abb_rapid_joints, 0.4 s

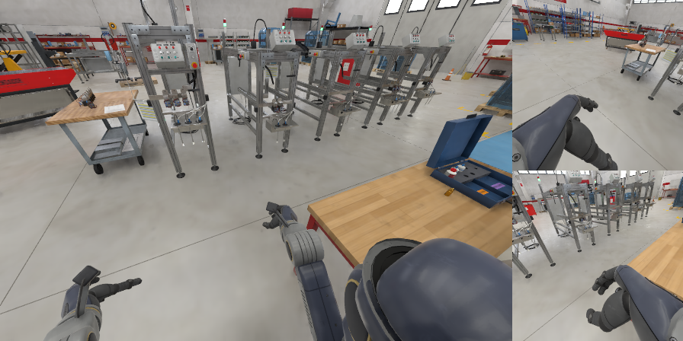R joints 34 -14 -29 135 -15 -68 63, 424 -237 200, 58 33 -74, 50 -86 0, 34, tips 15 23 124, 24 72 125, 6 72 125, -10 40 66, -21 39 59. L joints 19 -12 -19 135 -18 -71 70, 428 227 203, 58 -34 -74, -50 -86 0, 96, tips 15 12 123, 23 -106 124, 6 -106 125, -10 -40 66, -22 -40 60. Torso joints 636. Base. Head -25 38. Camera 107 -35 710, 71 -33 -61, -42 -91 0
T_ROB_R: MoveAbsJ [34.4,-14.5,-28.9,134.7,-14.9,-68.5,63.1], vmax, fine, tool0;
T_ROB_R: g_MoveTo 34.0;
T_ROB_R: Set_thumb [15.0,22.6,124.0];
T_ROB_R: Set_index [23.7,71.6,125.2];
T_ROB_R: Set_middle [6.5,71.6,124.8];
T_ROB_R: Set_ring [-9.6,40.1,65.7];
T_ROB_R: Set_little [-21.0,39.3,59.4];
T_ROB_L: MoveAbsJ [19.2,-12.1,-19.3,134.5,-17.5,-70.7,69.7], vmax, fine, tool0;
T_ROB_L: g_MoveTo 96.0;
T_ROB_L: Set_thumb [15.1,12.3,123.0];
T_ROB_L: Set_index [23.2,-105.6,124.3];
T_ROB_L: Set_middle [5.9,-106.2,125.3];
T_ROB_L: Set_ring [-10.0,-39.8,66.3];
T_ROB_L: Set_little [-21.7,-39.5,59.8];
Set_torso [635.6];
Set_base [0.0,0.0,0.0];
Set_head [-25.1,38.0];

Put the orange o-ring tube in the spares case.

T_ROB_R: MoveAbsJ [34.5,-14.3,-28.9,134.6,-14.8,-68.6,63.1], vmax, fine, tool0;
T_ROB_R: g_MoveTo 34.4;
T_ROB_R: Set_thumb [15.0,22.0,124.1];
T_ROB_R: Set_index [23.6,71.8,125.2];
T_ROB_R: Set_middle [6.4,72.0,124.9];
T_ROB_R: Set_ring [-9.6,40.0,65.4];
T_ROB_R: Set_little [-20.8,39.2,59.4];
T_ROB_L: MoveAbsJ [19.2,-11.9,-19.3,134.4,-17.6,-70.9,69.8], vmax, fine, tool0;
T_ROB_L: Set_thumb [15.0,12.0,123.1];
T_ROB_L: Set_index [22.6,-105.7,124.2];
T_ROB_L: Set_middle [5.5,-106.2,125.3];
T_ROB_L: Set_ring [-10.2,-39.7,66.9];
T_ROB_L: Set_little [-21.4,-39.1,60.4];
Set_base [82.5,4.4,-2.5];
